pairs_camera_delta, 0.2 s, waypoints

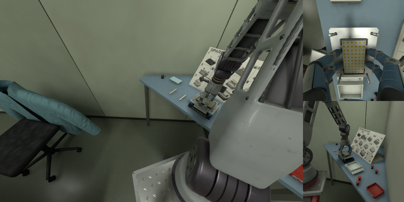R 339 0 626, 0 68 73, 73 -50 46, 65, tips 19 -38 147, 18 43 147, -18 42 146, -18 -40 146. Base. Camera 527, 0 -69 -73

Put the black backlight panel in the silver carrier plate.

position x=-2 y=-14 z=-14 grip=+1 thumb thumb_x=+0 thumb_y=-1 thumb_z=+0 index index_x=+0 index_y=+1 index_z=+0 middle middle_x=+0 middle_y=+1 middle_z=+0 ring ring_x=+0 ring_y=-2 ring_z=+1
